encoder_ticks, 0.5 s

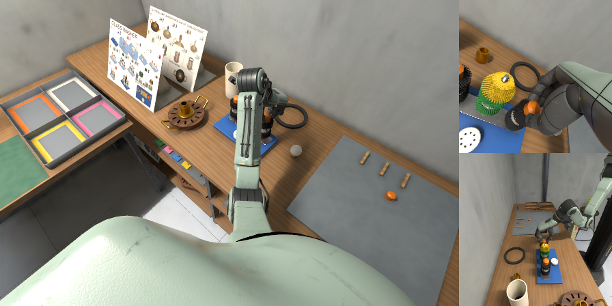R joints -39 33 98 -28 -103 36, 620 334 157, 0 0 -100, 98 -18 0, 23, tips 18 36 148, 31 78 149, 8 78 148, -14 49 72. Torso joints 658. Base. Camera 83 47 767, 42 38 -82, 67 -74 0
1605,2421,3166,1734,875,2457,23,18,36,148,31,78,149,8,78,148,-14,49,72,658,0,0,2048

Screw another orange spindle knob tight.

1576,2456,3100,1639,819,2611,26,18,35,148,31,79,149,8,80,149,-14,48,74,658,0,0,2048
